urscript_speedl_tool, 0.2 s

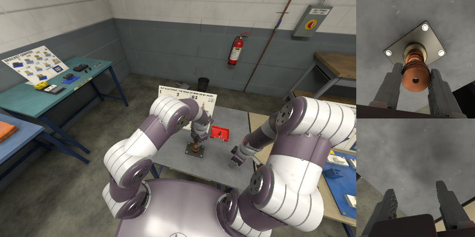R 317 670 250, 0 100 1, 72 -1 69, 59. L 117 650 368, 0 100 0, 47 0 -88, 39. Base. Camera 773, 0 76 65, 100 0 0

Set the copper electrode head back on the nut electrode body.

speedl(in_tool([0.003, -0.004, 0.000, 0.00, 0.00, 0.00]), a=5) # right
rq_move(94) # right
speedl(in_tool([-0.005, 0.000, 0.001, 0.00, 0.00, 0.00]), a=5) # left
rq_move(184) # left
set_base([0.000, 0.000, 0.00])
